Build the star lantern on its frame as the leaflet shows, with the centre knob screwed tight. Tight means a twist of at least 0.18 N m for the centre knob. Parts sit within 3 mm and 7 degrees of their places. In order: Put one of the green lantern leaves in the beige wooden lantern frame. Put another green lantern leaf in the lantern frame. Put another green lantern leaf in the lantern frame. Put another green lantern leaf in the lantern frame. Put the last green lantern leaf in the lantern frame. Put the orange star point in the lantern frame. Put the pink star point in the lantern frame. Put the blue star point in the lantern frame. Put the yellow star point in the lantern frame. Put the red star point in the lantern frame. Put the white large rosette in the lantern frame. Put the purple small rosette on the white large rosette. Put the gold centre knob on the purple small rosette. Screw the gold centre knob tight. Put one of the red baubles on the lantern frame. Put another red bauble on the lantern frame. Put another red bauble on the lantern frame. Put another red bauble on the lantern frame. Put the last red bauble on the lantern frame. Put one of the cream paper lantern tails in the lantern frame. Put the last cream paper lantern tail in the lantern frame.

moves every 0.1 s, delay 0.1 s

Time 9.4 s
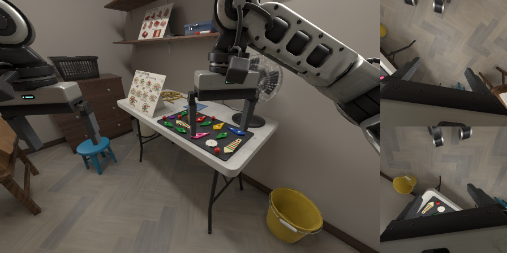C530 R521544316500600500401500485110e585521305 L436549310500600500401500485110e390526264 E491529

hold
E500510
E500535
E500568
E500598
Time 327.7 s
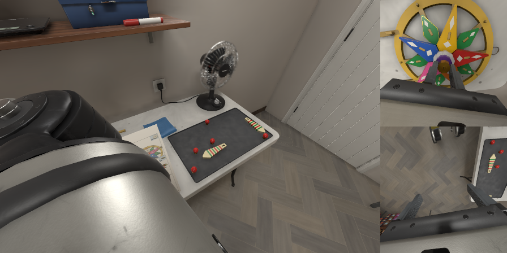C546 R589538262500600500434500575110e614515202 L371634339500600500400500505028e397546281 E549546

L499502498500535500500
L499502498500535500500
L499502499499534500500
L499502499499534500500
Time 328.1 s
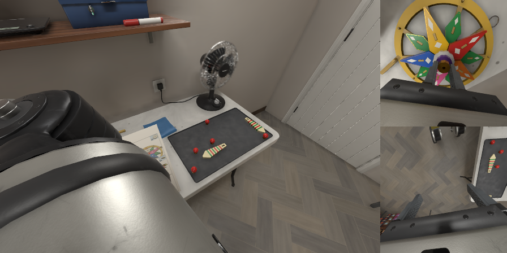C546 R589538262500600500434500575110e614515203 L371634339500600500413500549028e397546281 E549546

L499502499500534500500
L499502499500534500500
L499502499500534500500
L499502499500534500500
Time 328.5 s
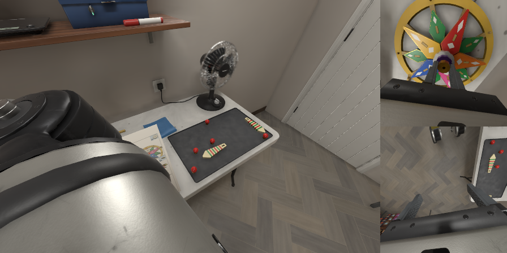C546 R589538262500600500434500575110e614515203 L371634339500600500454500589028e397546281 E549546

L499502499500534500500
L498502499500535499500
L498502499500535500500
L499502500500534500500
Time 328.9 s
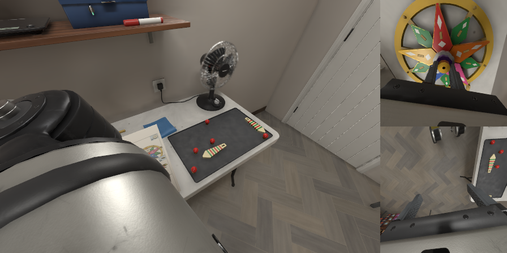C546 R589538262500600500434500575110e614515203 L371634339500600500505500600028e397547280 E549546

L499501500500534500500
L499502500500531500500
L499502500500526500500
L499502500500520500500
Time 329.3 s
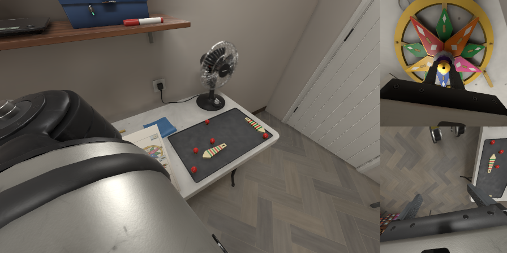C546 R589538262500600500434500575110e614515203 L371634339500600500549500587028e397547280 E549546

L499502500500515500500
L499502501500509500500
hold
hold
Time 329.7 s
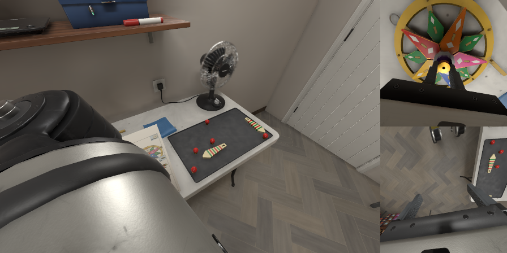C546 R589538262500600500434500575110e614515203 L371634339500600499561500579028e397547280 E549546

L500502500500500500500
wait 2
L500500500500500500515
L500500500500500500513
hold
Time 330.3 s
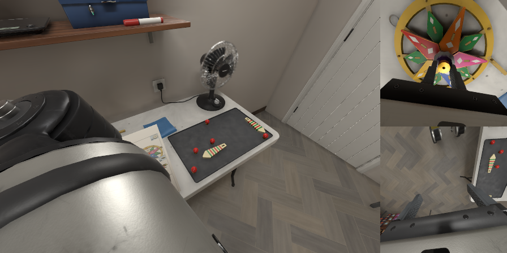C546 R589538262500600500434500575110e614515202 L371634338500600500562500579041e397547280 E549546

hold
L499500501500496500500
L499499501500491500500
L499499501500487500500
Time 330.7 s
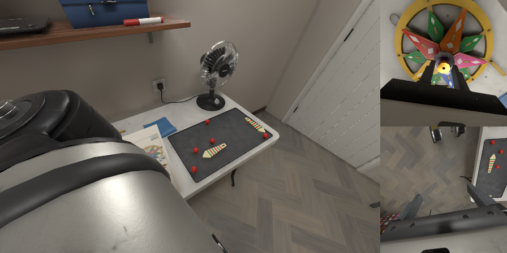C546 R589538262500600500434500575110e614515202 L371634339500600500554500584041e397547280 E549546

L500499500500483500500
L501500500500474500500
L500500500500461500500
L500500500500453500500
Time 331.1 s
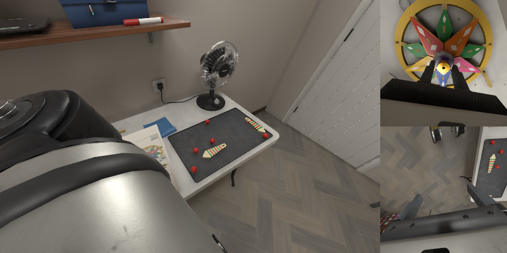C546 R589538262500600500434500575110e614515202 L371634339500600500510500599041e397547280 E549546

L500500500500451500500
L500500500499450500500
L500500500499450500500
L500500500500450501500
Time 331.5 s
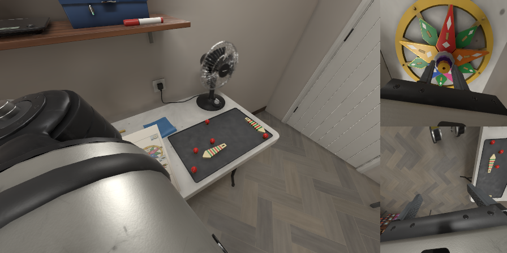C546 R589538262500600500434500575110e614515202 L371634339501600499447501585041e397546280 E549546

L499500500500450501500
L499500500500450500500
L500500501500450500500
L500500500500450500500
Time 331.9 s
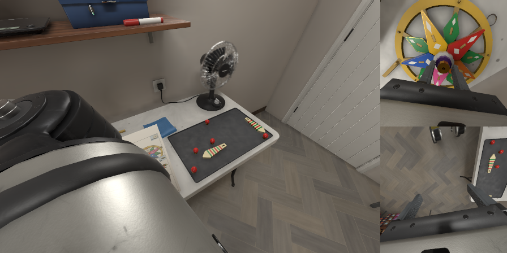C546 R589538262500600500434500575110e614515202 L370634339500600500403500525041e397546281 E549546

L500500500500450500500
L500501500500450500500
L500501500500450500500
L501500500500450500500
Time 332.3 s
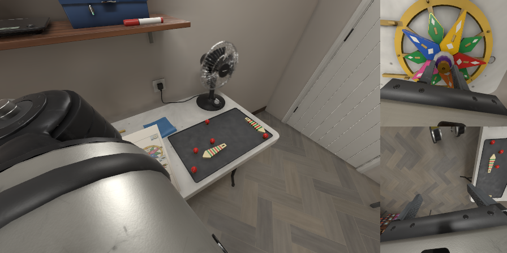C546 R589538262500600500434500575110e614515202 L370634339500600500412500452041e397546281 E549546

L501500500500451500500
L500500500500451500500
L500500500500450500500
L500500500500450500500
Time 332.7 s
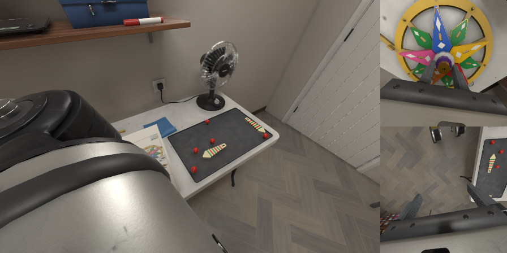C546 R589538262500600500434500575110e614515202 L371634339500600500477500403041e397545281 E549546

L500500500500450500500
L500500500499450500500
L500500500500450500500e499495504
L500500500500450500500e499495502
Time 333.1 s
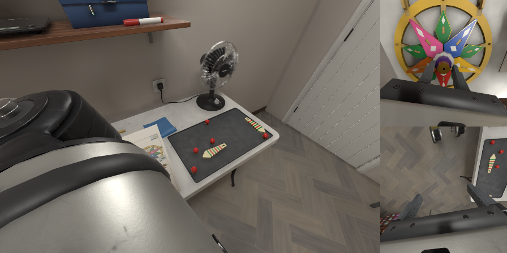C546 R589537262500600500434500575110e614515202 L371634339500600500550500414041e397544282 E549546

L500500499500450500500
L500500500500454500500
L500500500500461500500
L500500500500473500500
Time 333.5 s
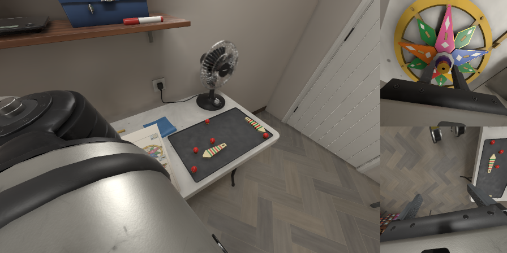C546 R589537262500600500434500575110e614514203 L371634339501600500590499456041e396543282 E549546

L500500500500488500500
L500500501500497500500
hold
L500500500
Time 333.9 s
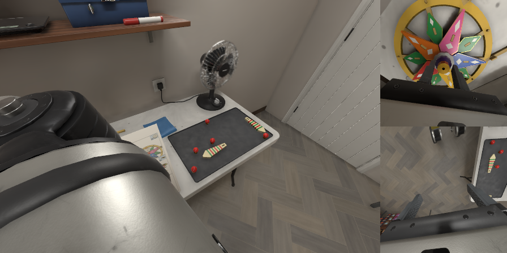C546 R589537262500600500434500575110e614514203 L371634339501600500594499466041e397542282 E549546

L500499500
L500498500
L500498500
hold
hold
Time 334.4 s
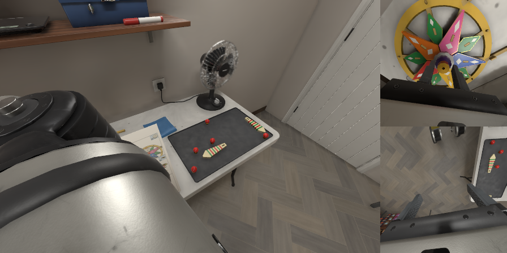C546 R589537262500600500434500575110e614514203 L371633339501600500594499466041e396542282 E549546

L500500499500500500460
hold
hold
hold
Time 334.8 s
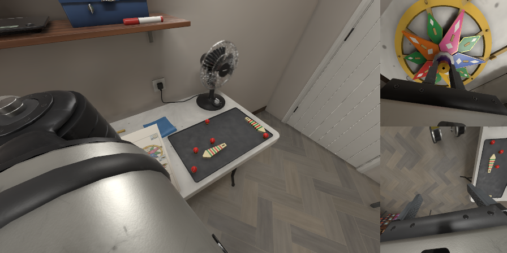C546 R589537262500600500434500575110e614514203 L371633339501600500594499466028e396542282 E549546

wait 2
L500500500500503500500
L500501500500508500500
L500502500500515500500
L500502500500522500500
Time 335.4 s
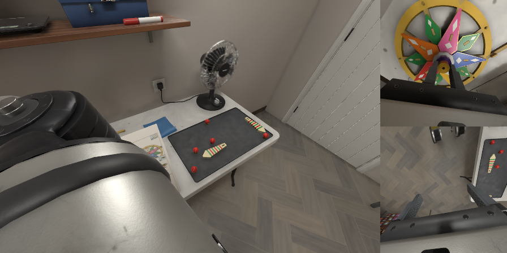C546 R589537262500600500434500575110e614514203 L371633339501600500587499451028e396542282 E549546

L500502500500529500500
L500502500500534500500
L500502500500538500500
L500502500500539500500
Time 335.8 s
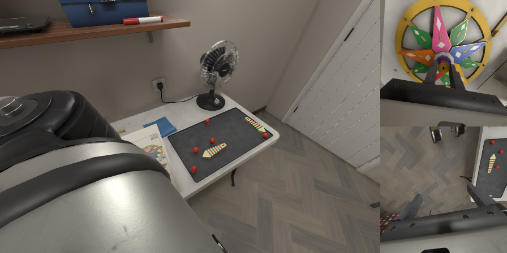C546 R589537262500600500434500575110e614514203 L371633339500600499558499418028e396543282 E549546

L500502500500540500500
L499502500500540500500
L499502500500539500500
L499502500500539500500
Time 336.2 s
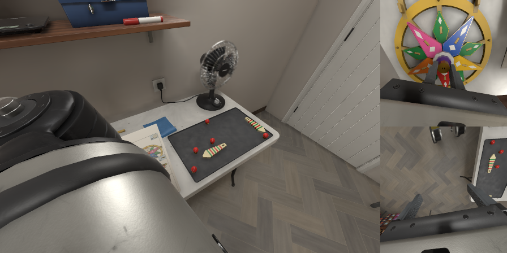C546 R589537262500600500434500575110e613514203 L370633339500600499503499400028e396544281 E549546

L500502500500540500500
L500502501500540499500
L500502501500539499500
L500502501501539500500
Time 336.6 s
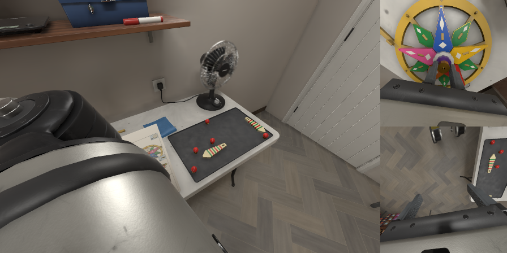C546 R589537262500600500434500575110e613514203 L370633339500600499447499415028e396544281 E549546

L500502501501540500500
L500502501500540499500
L500502501500539499500
L500502501501539500500
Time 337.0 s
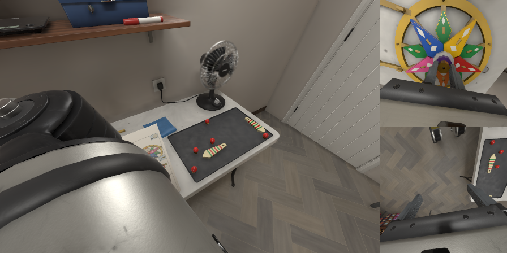C546 R589537262500600500434500575110e613514203 L370633339500600499409500459028e397545281 E549546

L500502501501540500500
L500502501500540499500
L500502501500540499500
L500502501500539499500
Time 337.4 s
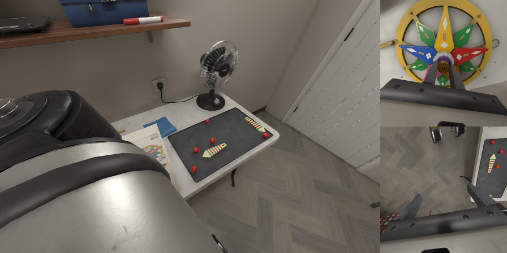C546 R589537262500600500434500575110e613514203 L370633339500600499403500525028e397545281 E549546

L500502501501539500500
L500502501501540500500
L500502501500540499500
L500502501500539500500
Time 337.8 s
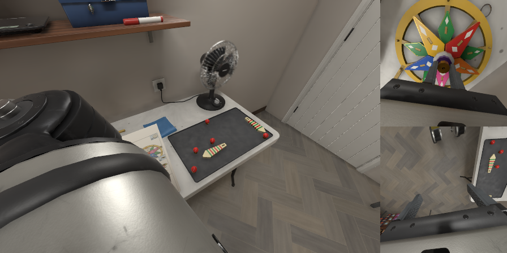C546 R589537262500600500434500575110e613514203 L370633339500600499433501575028e397546280 E549546

L500502500500539500500
L501502500500539499500
L501502500500539499500
L501502500500540500500
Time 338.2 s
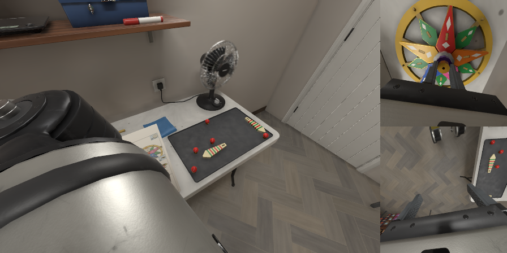C546 R589537262500600500434500575110e614514203 L370633339500600499486501599028e397546280 E549546

L501502500500540500500
L501502500500539499500
L501502500500536499500
L501502500500532499500
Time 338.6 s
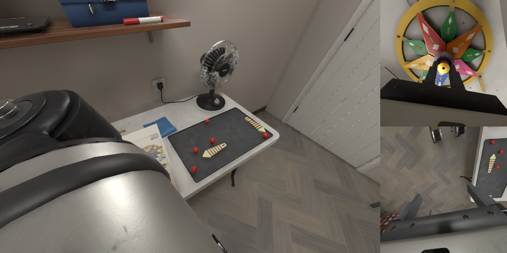C546 R589537262500600500434500575110e614514203 L370633339500600499540501591028e397546280 E549546

L501502500500525499500
L501502500500518499500
L501502500500512500500
hold
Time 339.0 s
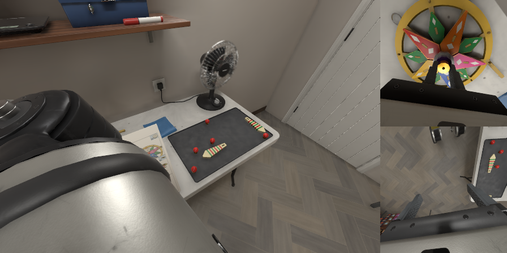C546 R589537262500600500434500575110e614514203 L370633339500600499561501580028e397546280 E549546

hold
L500500500500500500514
L500500500500500500512
hold
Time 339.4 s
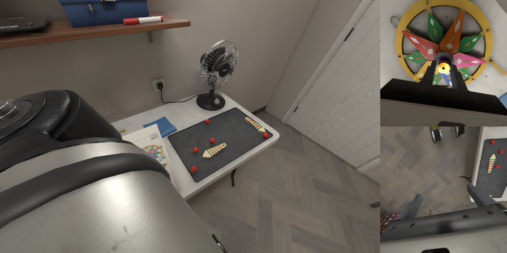C546 R589537262500600500434500575110e614514203 L370633339500600500561501579040e397546280 E549546

hold
L500500500500499500500
L500501500500494499500
L500501499500489499500
L500500499500485500500
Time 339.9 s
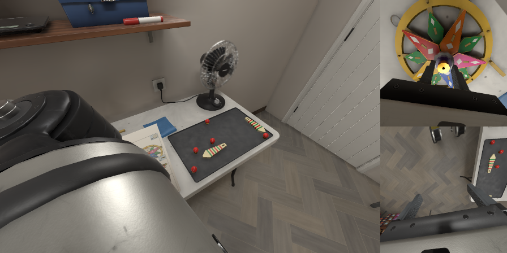C546 R589537262500600500434500575110e614514203 L370633339501600500556500583040e397547280 E549546

L500500500500480500500
L500500500500468500500
L501500500500456500500
L500500500500451501500
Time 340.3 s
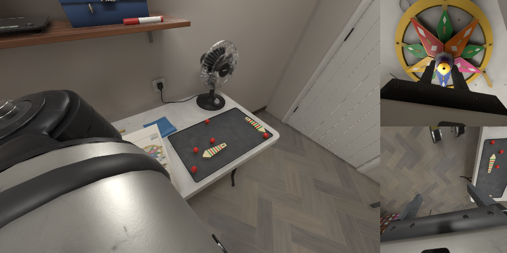C546 R589537262500600500434500575110e614514203 L371633339501600500510500599040e397546280 E549546

L500500500499450500500
L500501500499450500500
L501501500500450500500
L501500500500450500500
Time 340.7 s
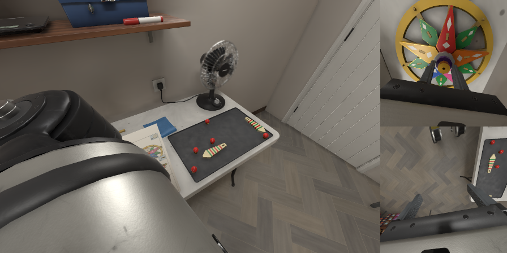C546 R589537262500600500434500575110e614514203 L371634339500600499447501585040e397546280 E549546

L500499499500450500500
L499500500500450501500
L500500501500450500500
L500500501500451500500
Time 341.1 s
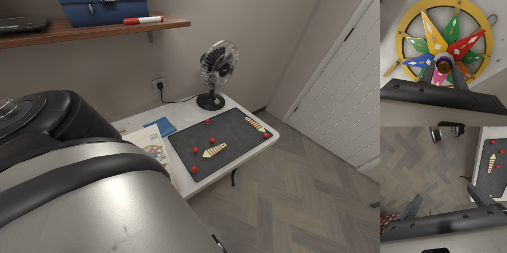C546 R589537262500600500434500575110e614514203 L370633339500600500403500526040e397546280 E549546

L500500501500450500500
L500500500499450500500
L500499500499450500500
L500499500500450500500
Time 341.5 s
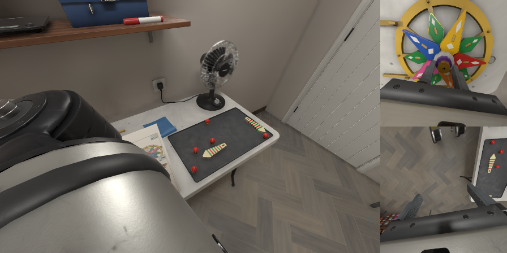C546 R589537262500600500434500575110e614514203 L370633339500600499417500444040e397546281 E549546

L501500500500450500500
L501500499500450500500
L500500500500450501500
L500500500500450501500
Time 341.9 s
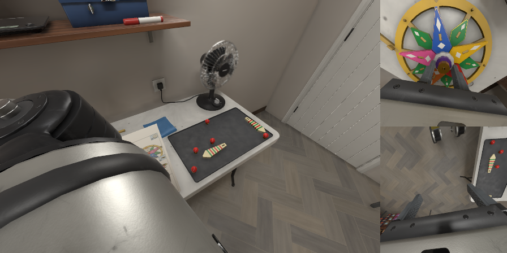C546 R589537262500600500434500575110e614514203 L371633339500600500478500403040e397545280 E549546

L500500500500451500500
L500500499500451500500
L500500499500450500500
L500500500500450500500
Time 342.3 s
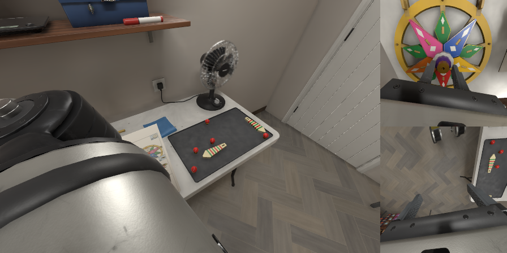C546 R589537262500600500434500575110e614514203 L371633339500600500541499409040e397545280 E549546

L500500500500451500500
L500500501500457500500
L500500501500466500500
L500500500500480500500
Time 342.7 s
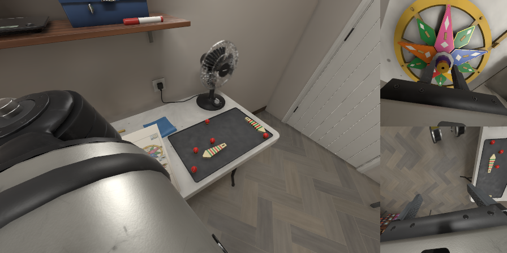C546 R589537262500600500434500575110e614514203 L371633339501600500590499456040e397544281 E549546

L500500500
hold
hold
L500500500500500500460
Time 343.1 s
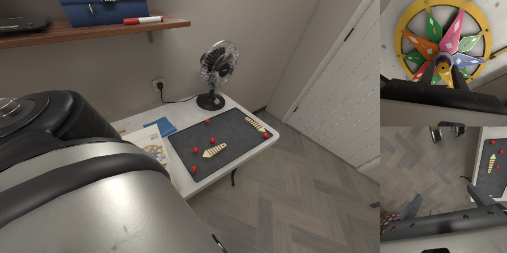C546 R589537262500600500434500575110e614514203 L371633339501600500594499466040e397544281 E549546

hold
hold
L500501500
L500502500
L500503500
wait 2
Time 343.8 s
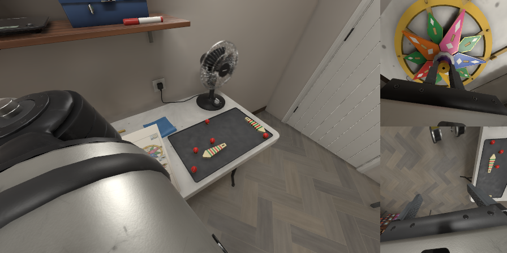C546 R589537262500600500434500575110e613514203 L371633339501600500594499466027e396544281 E549546

L500503500500503500500
L500503500500509500500
L500503500500515500500
L500503500500521500500
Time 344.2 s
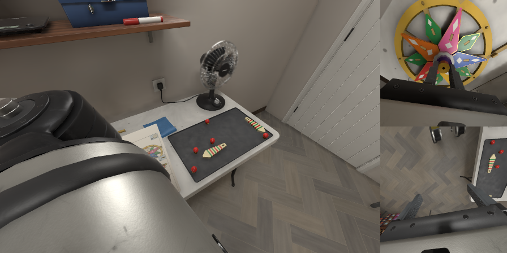C546 R589537262500600500434500575110e613514203 L371633339500600500589500455027e396544281 E549546

L500503500500529500500
L500503500500535500500
L500502500500538500500
L500503500500539500500
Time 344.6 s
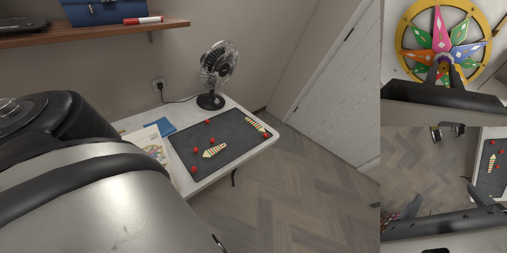C546 R589537262500600500434500575110e614514203 L371633339500600500558500418026e397545281 E549546

L500503500500540500500
L500503500500540500500
L500503500500540500500
L500503500500540500500
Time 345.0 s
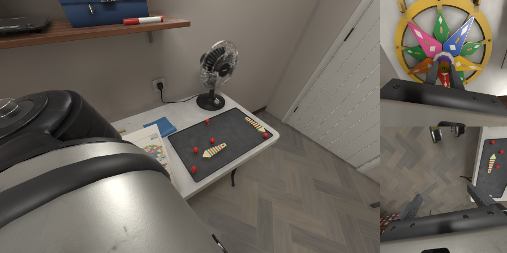C546 R589537262500600500434500575110e614514203 L371633339500600500495500400026e397545281 E549546

L500502500500540499500
L500503500500540499500
L500503500500539500500
L500503500500539500500
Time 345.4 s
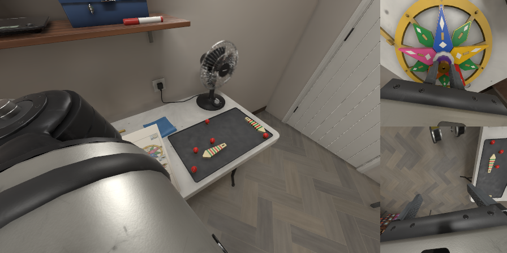C546 R589537262500600500434500575110e613514203 L371633339500600500447500415026e397546281 E549546

L500503500500540500500
L500503500500540500500
L500503500500540500500
L500503500500540499500
